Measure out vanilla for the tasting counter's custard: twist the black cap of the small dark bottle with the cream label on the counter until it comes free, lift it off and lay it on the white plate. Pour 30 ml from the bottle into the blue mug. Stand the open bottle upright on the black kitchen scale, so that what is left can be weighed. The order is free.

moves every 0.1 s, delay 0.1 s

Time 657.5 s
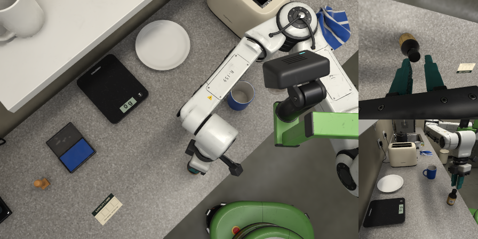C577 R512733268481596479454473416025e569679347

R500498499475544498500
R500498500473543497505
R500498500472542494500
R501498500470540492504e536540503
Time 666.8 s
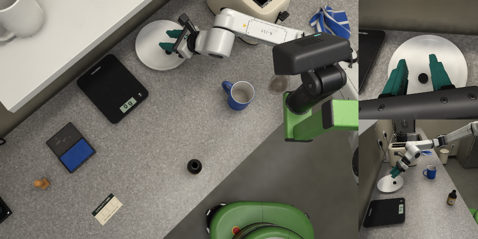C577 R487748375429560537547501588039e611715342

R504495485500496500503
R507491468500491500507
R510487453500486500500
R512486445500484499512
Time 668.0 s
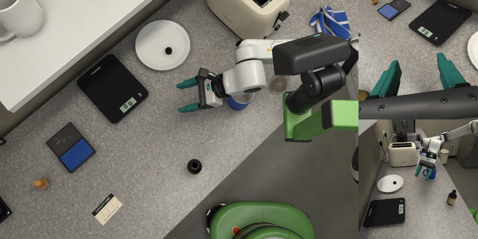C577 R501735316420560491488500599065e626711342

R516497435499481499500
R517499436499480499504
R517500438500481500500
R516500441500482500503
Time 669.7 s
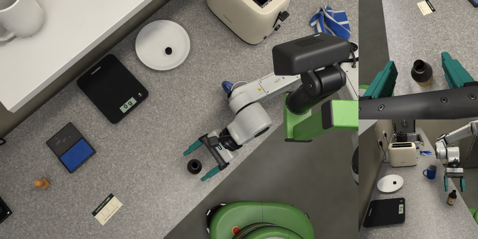C577 R511742268434560454443500582080e617716341

R494529496501500500489
R496523496
R496520496
R496518497
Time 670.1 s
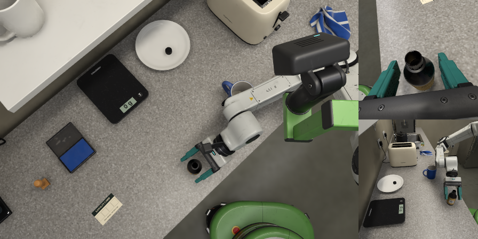C577 R508757266434560455443500582069e616721338

R497514498
hold
R500501500500500500503
hold
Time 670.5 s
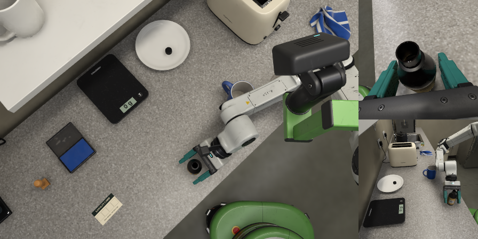C577 R507762265434560455443500582069e615723336

R500500500500500500467
hold
hold
hold
hold
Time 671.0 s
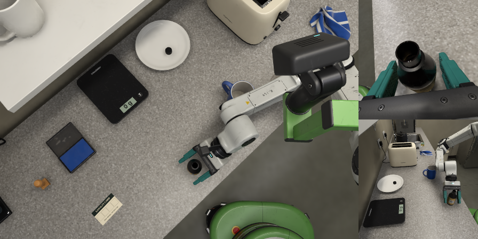C577 R507763265434560455443500582072e615723336

hold
hold
hold
hold
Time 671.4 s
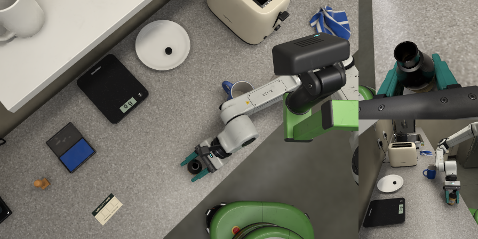C577 R507762265434560455443500582050e615723336

hold
R500497500
R500492500
R500486499
R500482499
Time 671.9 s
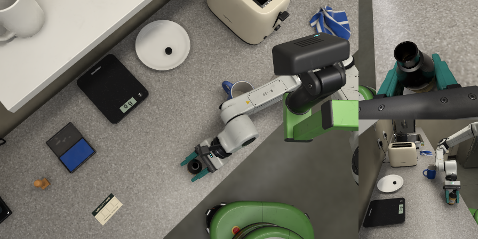C577 R507761265434560455443500582049e615723337

R500480500
R501481500
R500487500
R500493500
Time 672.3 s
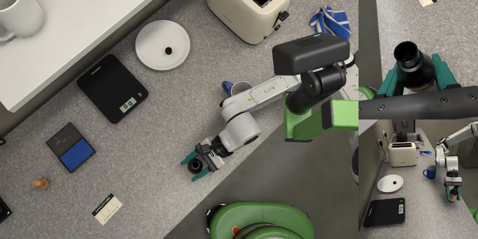C577 R507754265434560455443500582049e614721338

R500498500
hold
hold
hold
R505494510500503500500
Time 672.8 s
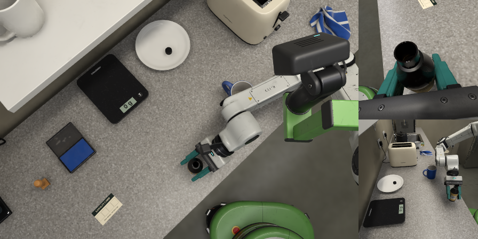C577 R507752265434560455443500582049e614721338

R510488522501506501500
R515483533503508501500
R517481539503509501500
R519478543503510502500
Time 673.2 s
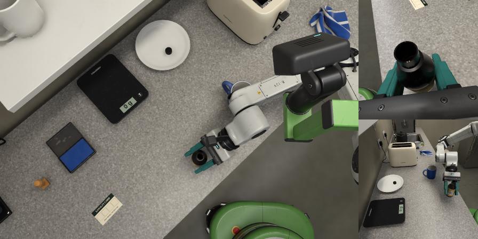C577 R510748273430560461449497586049e622718339

R520477546504511502500
R522478548506511502500
R522480549507510502500
R523483550510508502500
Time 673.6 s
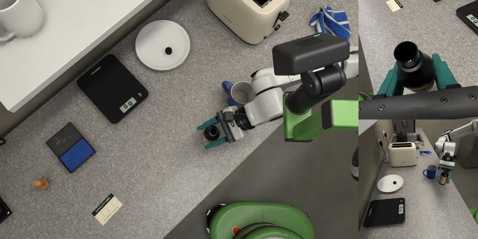C577 R518741289425560474461492592049e639709339

R523487550513505502500
R524491551517503502500e535462495
R524494552520501502500
R524497552522500500500
